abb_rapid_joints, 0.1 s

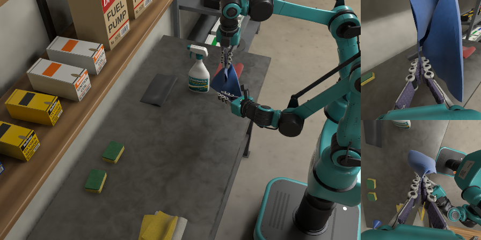R joints -23 24 74 0 90 110, 547 38 391, 0 0 -100, -100 -5 0, 2. L joints 3 6 147 61 39 -67, 553 61 234, 80 -52 -31, -55 -84 0, 2. Torso joints 150. Camera 274 1207 1399, 25 -61 -75, -94 -35 -2
T_ROB_R: MoveAbsJ [-22.8,24.0,74.2,0.0,90.0,110.0], vmax, fine, tool0;
T_ROB_R: g_MoveTo 2.2;
T_ROB_L: MoveAbsJ [2.5,6.3,146.7,60.6,39.4,-66.7], vmax, fine, tool0;
T_ROB_L: g_MoveTo 1.6;
Set_torso [150.3];

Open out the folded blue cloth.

T_ROB_R: MoveAbsJ [-22.9,23.1,75.1,-0.1,90.1,107.2], vmax, fine, tool0;
T_ROB_R: g_MoveTo 0.0;
T_ROB_L: MoveAbsJ [4.6,4.5,142.5,60.3,43.6,-68.0], vmax, fine, tool0;
T_ROB_L: g_MoveTo 0.0;
